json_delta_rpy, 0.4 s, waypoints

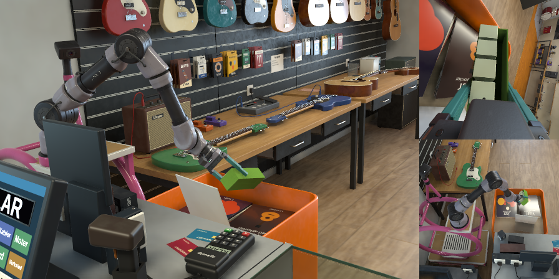R 828 246 924, 63 38 -68, 65 22 73, 68. Camera 1819 -1070 1540, -62 73 -27, 77 63 -6

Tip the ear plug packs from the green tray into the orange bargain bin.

{"arm": {"position": {"x": -6.8, "y": 7.4, "z": -42.2}, "rotation": {"roll": -6.0, "pitch": -22.3, "yaw": 8.6}, "grip": 0.82}}
